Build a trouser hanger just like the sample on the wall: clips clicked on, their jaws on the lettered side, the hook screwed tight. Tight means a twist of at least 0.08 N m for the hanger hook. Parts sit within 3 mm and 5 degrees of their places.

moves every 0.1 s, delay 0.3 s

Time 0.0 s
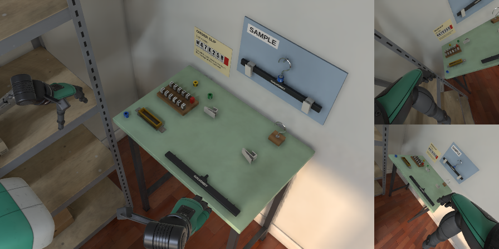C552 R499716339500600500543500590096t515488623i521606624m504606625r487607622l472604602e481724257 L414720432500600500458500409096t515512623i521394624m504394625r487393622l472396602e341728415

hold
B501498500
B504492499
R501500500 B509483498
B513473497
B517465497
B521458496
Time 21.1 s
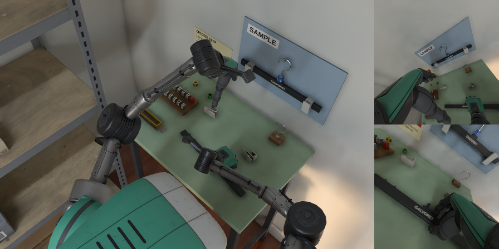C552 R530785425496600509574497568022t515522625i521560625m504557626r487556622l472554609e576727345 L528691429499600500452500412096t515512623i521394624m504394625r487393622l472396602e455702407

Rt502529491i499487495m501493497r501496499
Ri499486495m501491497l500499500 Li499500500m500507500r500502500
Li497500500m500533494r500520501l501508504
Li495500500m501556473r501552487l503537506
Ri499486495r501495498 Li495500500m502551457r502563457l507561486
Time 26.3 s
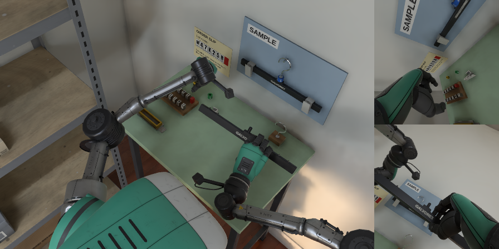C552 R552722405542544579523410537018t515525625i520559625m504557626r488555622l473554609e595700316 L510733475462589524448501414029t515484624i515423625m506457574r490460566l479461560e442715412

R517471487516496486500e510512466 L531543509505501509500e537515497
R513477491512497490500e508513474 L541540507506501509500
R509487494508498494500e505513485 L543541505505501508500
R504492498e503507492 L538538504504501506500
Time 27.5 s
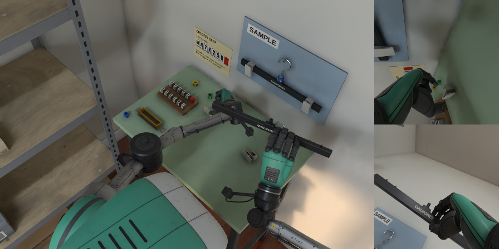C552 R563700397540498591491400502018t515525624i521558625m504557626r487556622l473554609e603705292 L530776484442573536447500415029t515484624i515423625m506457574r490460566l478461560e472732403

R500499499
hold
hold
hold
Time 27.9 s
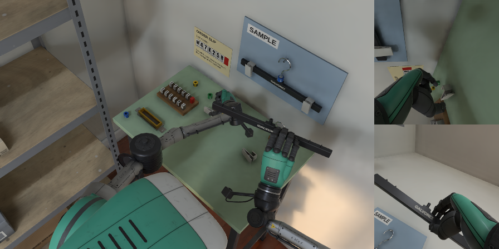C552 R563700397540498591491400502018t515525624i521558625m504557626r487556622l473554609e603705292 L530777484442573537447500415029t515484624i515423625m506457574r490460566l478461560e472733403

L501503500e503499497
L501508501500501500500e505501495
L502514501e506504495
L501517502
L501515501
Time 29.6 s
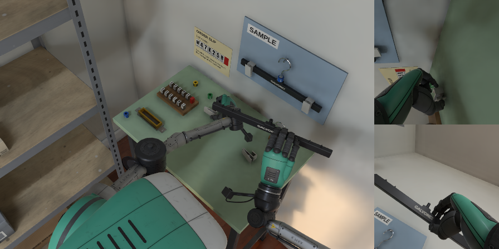C552 R563700397540498591491400502018t515524625i521558625m504557625r487555622l473554609e603704292 L531784485442573537446500416019t515477624i516429625m506457574r490460566l478461560e475736401

Lt500496499i500505499
Lt501490497i501509497m500500497r500500497l501500497
Lt501485496i502513496
Lm500500497r500500497
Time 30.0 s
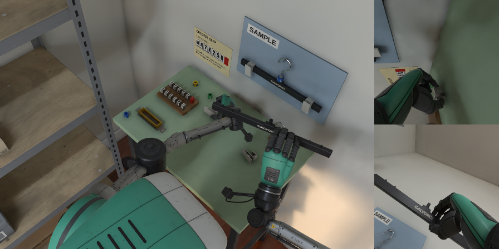C552 R563700397540498591491400502018t515524625i521558625m504557625r487555622l473554609e603704292 L531784485442573537446500416016t515475625i515432626m506457574r490460566l478461560e475736401

Lt501486497i502514497m500500497r500500497l501500498
Lm500500497r500500497l501500498
Lm500500497l500500498
L500499499i501514496m500500497r500500497l500500498
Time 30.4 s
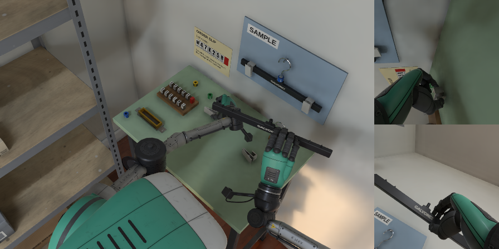C552 R563700397540498591491400502018t515524625i521558625m504557625r487555622l473554609e603704292 L531784485442573537446500416014t515474624i516433625m506456571r490460563l479461557e475736401

Rt502528491 L500494500
L500486500m500500497r500499497l500499498
L500473499499500499500
L499463496499500498500m500500497l500499498
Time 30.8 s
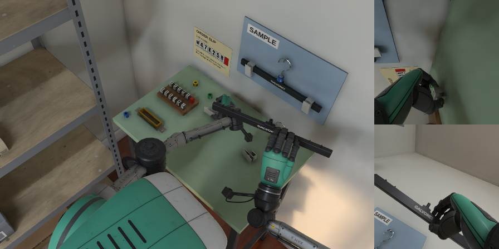C552 R563700397540498591491400502018t515524625i521558625m504557625r487555622l473554609e603704292 L531784485442573537446500416014t515474624i516433626m506456567r490460560l479461554e475736401

L499452494497500495500m500499498r499499498
L498446492495500491500
L498442491493500487500
L497442489491500485500m500499499r500498499l500499499e480475509
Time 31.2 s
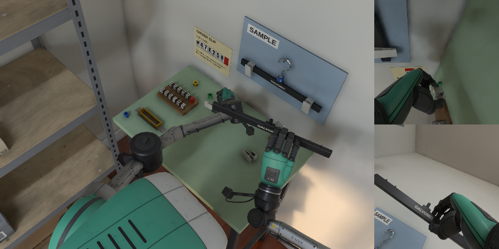C552 R563700397540498591491400502018t515524625i521558625m504557625r487555621l473554609e603704292 L531772484444574537446501416014t515474624i515433625m506456564r490459557l479459552e472732403

L497442488489499483500e482474506
L497441488489499482500
L496443488489500482500
L496443488489500482500
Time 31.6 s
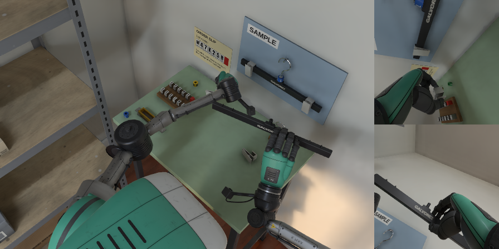C552 R563700397540498591491400502018t515524625i521558625m504557625r487555621l473554609e603704292 L531749480459587529446502416014t515474624i515433625m506455563r490458556l478459551e463723408

L495444488489500482500
L495444489490500482500
L496444489490500482500
L496445489489500482500
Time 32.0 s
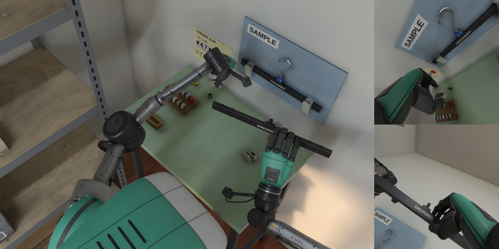C552 R563700397540498591491400502018t515524625i521558625m504557625r487555621l473554609e603704292 L530726474484598514447503415015t515474624i515433625m506455562r490457556l478458551e457714409

L496446488489500482500
L496447487490500482500e498475493
L496452482490500482500
L495460477490499482500
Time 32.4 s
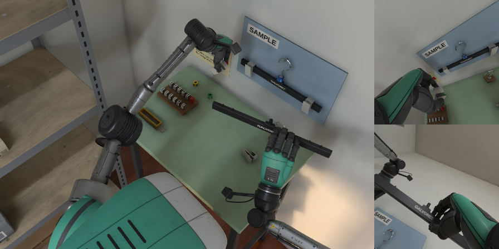C552 R563700397540498591491400502018t515524625i521558625m504557625r487555621l473554609e603704292 L530703469510600499448505415015t515474624i515433625m506455562r490457556l478458551e456705408

L495473468490500482500
L494484460490500482500t500486496
L493493452489500482500
L493499447489500483500e469537511
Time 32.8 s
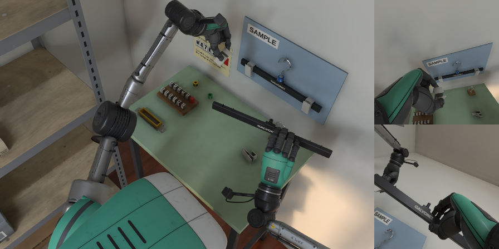C552 R563700397540498591491400502018t515524625i521558625m504557625r487555621l473554609e603704292 L529685460535593486450506414015t515474624i515433625m506455562r490457556l478458551e453699406

L493502444490501485500
L494502443492501487500
L495502446494501491500
L497504452496501495500
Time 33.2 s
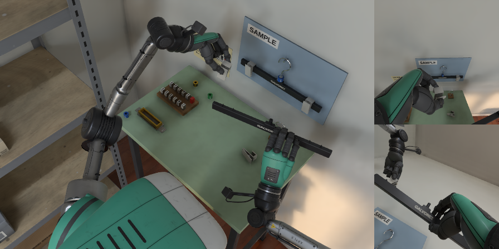C552 R563700397540498591491400502018t515524625i521558625m504557625r487555621l473554609e603704292 L527681440557578474452507413014t515473624i515433625m506455562r490457556l478458551e441712412

L499509464497501498500
L501514478
L502516491
L503516499
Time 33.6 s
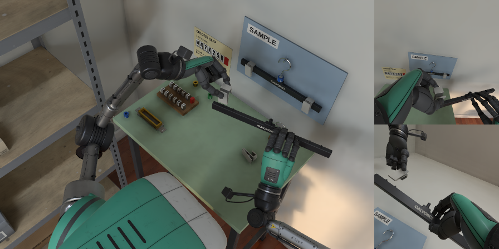C552 R563700397540498591491400502018t515524625i521558625m504557625r487555621l473554609e603704292 L526682419566569469452506412014t515473624i515433625m506455562r490457556l478458551e434721413

L502513502
L501509502
hold
hold
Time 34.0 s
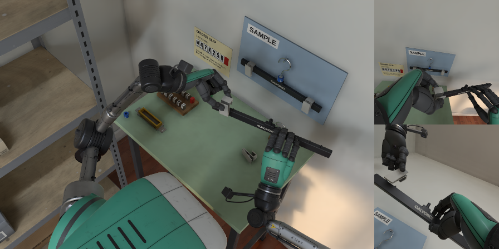C552 R563700397540498591491400502018t515524625i521558625m504557625r487555621l473554609e603704292 L527688415566568468452505413014t515473624i515433625m506455562r490457556l478458551e432726413

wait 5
L501501501
L502502503
L503504505501500500500
L502505505
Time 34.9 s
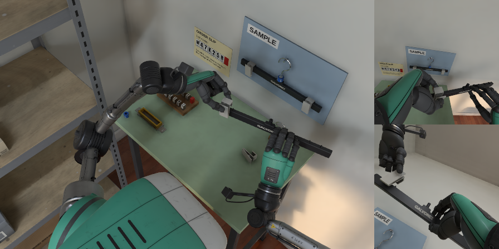C552 R563700397540498591491400502018t515524625i521558625m504557625r487555621l473554609e603704292 L527690416565569468452505413014t515473624i515433625m506455562r490457556l478458551e432727413

R500499500501500502500 L501506504
R500499499503500504500 L500507502
R500499499503500505500 L500509500
R500499500503500505500 L500510499
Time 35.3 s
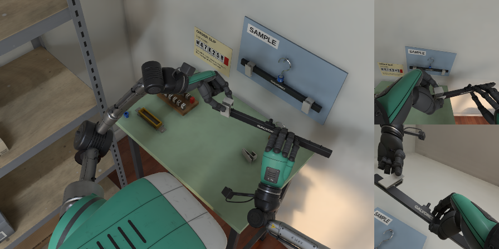C552 R563700397540498591491400502018t515524625i521558625m504557625r487555621l473554609e603704292 L528691418565569468452506413014t515473624i515433625m506455562r490457556l478458551e432728413

R500499500504500506500t503528491m500493497 L500509499
R500500499504500506500 L500509499
R500499499503500505500 L500507499
R500498499502500504500 L500505499
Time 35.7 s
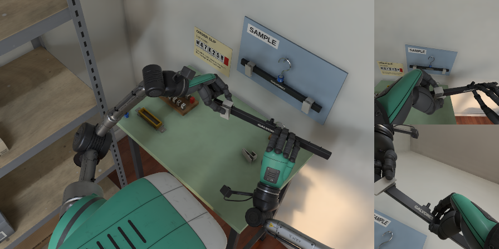C552 R563700397541497591497400498018t515524625i521557625m504557625r487555621l473554609e603705294 L528695418565569469452506413014t515473624i515433625m506455562r490457556l478458551e431731412

R500498500503500504500t507529491i499489495r501493497
R500499500503500505500 L501500499
R500499499504499507500 L502500499
R500499499505499508500t509530491 L502500500500499500500
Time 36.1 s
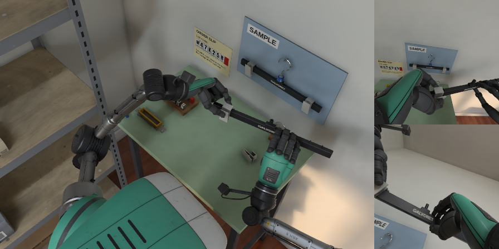C552 R564700396541497591504400495018t512523625i521556625m504557626r487558622l473554609e603705296 L528698418565569468452506413014t515473624i515433625m506455562r490457556l478458551e429733412

R500499499507500511500
R501498499508500513500t511531491i499491497e497501516 L501500499
R501498499508500514500 Le497498500
R501498499508500514500t515532491i499494498
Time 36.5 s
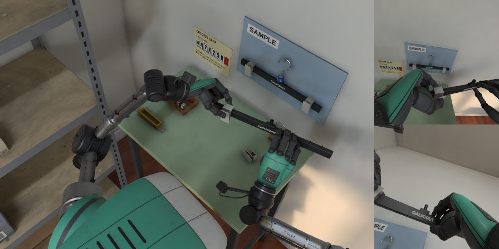C552 R564700396540496591512401490018t511523624i522555624m504557626r487559622l473554609e603706299 L529698418566569469452506412014t515474624i515433625m506455562r490457556l478458551e430733412

R500498499509500514500t517533491r501489495
R501499499508500513500t519533490i499496498
R500498499506500509500t521534490i499497499
R500498499503500504500i500498499r500488495
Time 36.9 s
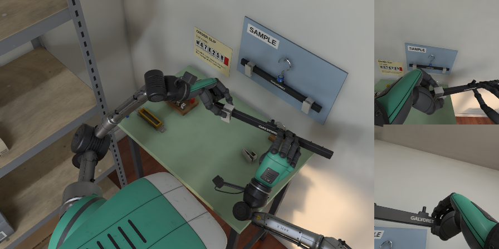C552 R564700396542494591528406481018t507521624i521552624m504557626r487562623l473554609e602707305 L529698417566569469452506412014t515474624i515433625m506455562r490457556l478458551e429732412

R499498500498500496500i500499500 L499501500
R499499500494500489500i500499499e503493487
R499499500492500485500e503492482 L499501500
R499500500491500484500t521534489i500497498r500490495e503493480 L499501500
